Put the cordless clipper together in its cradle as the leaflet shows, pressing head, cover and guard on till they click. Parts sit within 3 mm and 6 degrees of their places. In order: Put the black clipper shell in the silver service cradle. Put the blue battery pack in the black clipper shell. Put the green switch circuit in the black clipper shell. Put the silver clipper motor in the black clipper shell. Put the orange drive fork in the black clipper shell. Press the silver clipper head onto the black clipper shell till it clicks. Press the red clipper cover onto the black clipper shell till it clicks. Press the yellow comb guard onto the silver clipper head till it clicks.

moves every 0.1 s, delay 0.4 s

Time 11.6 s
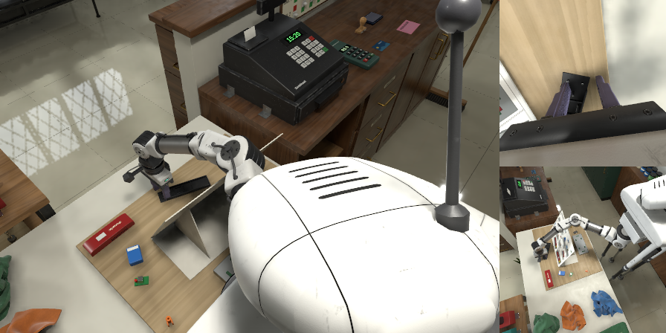C548 R420746433500600500424500565053e491652389

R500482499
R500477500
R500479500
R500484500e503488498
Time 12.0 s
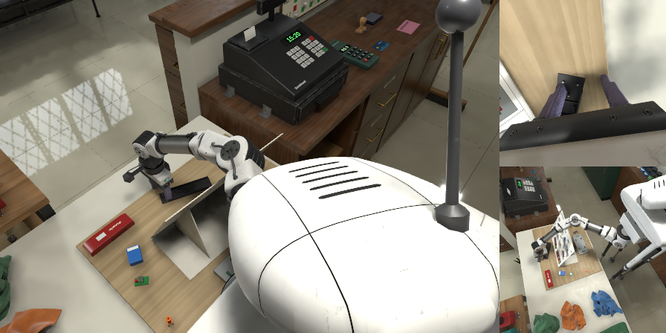C548 R420744433500600500424500565062e491652389

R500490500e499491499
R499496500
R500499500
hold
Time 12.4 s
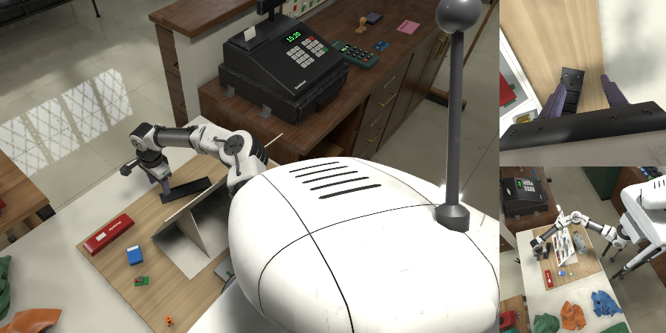C548 R420736433500600500424500565062e493647388

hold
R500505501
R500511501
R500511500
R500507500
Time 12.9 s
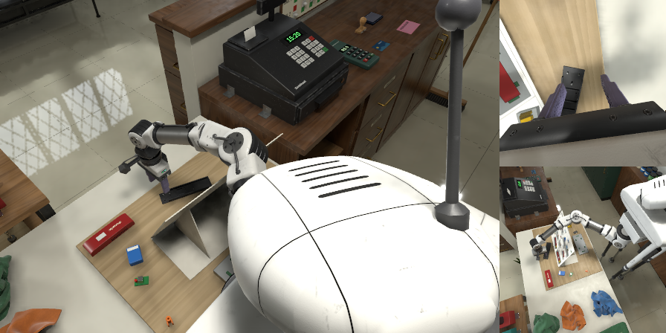C548 R420735433500600500424500565062e493645388

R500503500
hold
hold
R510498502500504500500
